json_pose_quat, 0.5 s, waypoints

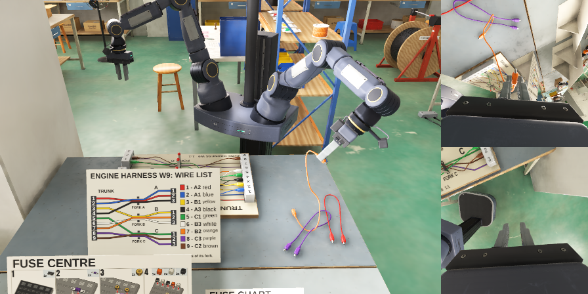R 303 -504 331, 0 0 -100, 26 -97 0, 23. L 522 495 330, 27 -53 -80, 95 3 30, 12. Base. Camera 1404 642 878, -74 -42 -52, -49 87 0
{"right": {"position": [0.303, -0.504, 0.331], "rotation": [0.001, -0.991, -0.132, -0.002], "gripper": 0.023}, "left": {"position": [0.522, 0.495, 0.330], "rotation": [0.300, 0.693, 0.650, -0.088], "gripper": 0.012}, "base": [0.000, 0.000, 0.000]}

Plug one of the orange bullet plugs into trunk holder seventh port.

{"right": {"rotation": [0.002, -0.991, -0.132, -0.002]}, "left": {"position": [0.545, 0.507, 0.368], "rotation": [0.360, 0.406, 0.839, 0.025], "gripper": 0.000}}
